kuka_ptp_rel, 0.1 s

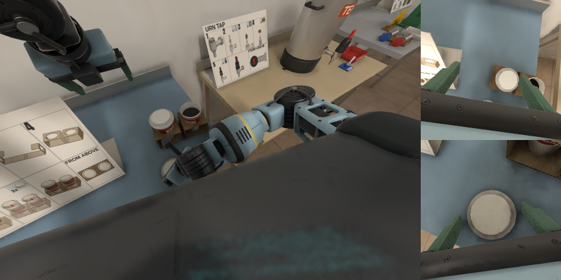R joints 89 20 -100 123 -147 72 68, 369 44 28, 38 38 -84, 69 -73 -2, 104. L joints 148 29 -111 110 -92 76 89, 525 122 301, 50 9 -86, 16 -99 -1, 104. Torso joints 445. Base. Head -19 59. Camera 155 -23 523, 49 -17 -86, -33 -94 0

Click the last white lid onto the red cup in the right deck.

R: PTP_REL {A1 -0.20, A2 -0.20, A3 -0.08, A4 -0.48, A5 -0.18, A6 -0.26, A7 -0.09}
L: PTP_REL {A1 1.02, A2 1.83, A3 0.79, A4 -0.13, A5 0.95, A6 0.59, A7 -3.05}
